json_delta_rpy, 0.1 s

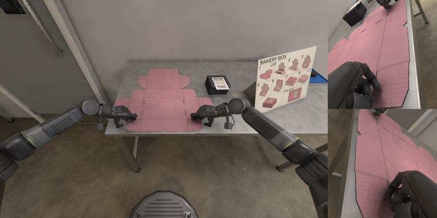R 490 -194 799, 5 11 -99, 41 90 12, 26, tips 16 18 106, 16 75 108, 6 44 74, -10 40 66, -21 39 60. L 484 193 801, 5 -11 -99, -43 90 -12, 26, tips 17 -18 107, 16 -75 108, 6 -44 74, -10 -40 66, -22 -39 60. Base. Head 0 48. Camera 85 0 1396, 65 0 -76, 0 -100 0

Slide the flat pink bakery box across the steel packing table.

{"right": {"position": {"x": -0.4, "y": 0.0, "z": 0.3}}, "left": {"position": {"x": -0.4, "y": 0.0, "z": 0.2}}}
